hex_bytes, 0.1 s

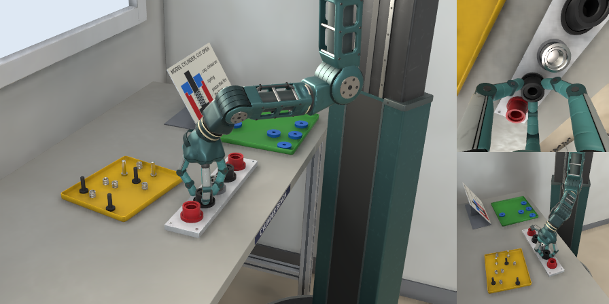R -51 715 1224, 0 100 0, 92 0 -38, 35, tips 0 -26 152, 22 13 152, -22 13 152. Base. Camera 1576, 0 45 90, 100 -1 0

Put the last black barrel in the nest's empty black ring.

8007FF7F9800800800DBC8007D380D83A8278137CD820813800800800
